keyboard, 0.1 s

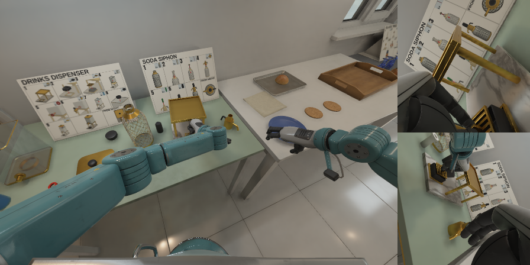R 303 446 320, 10 93 36, -79 -15 59, 78, tips 15 0 124, 21 93 125, 4 93 125. L -36 541 438, -41 90 16, 30 30 -91, 0, tips 15 -37 123, 17 -51 125, 6 -45 63. Base. Head 0 50. Camera 1369, 0 77 64, 100 0 0

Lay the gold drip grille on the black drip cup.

L> d2 s1
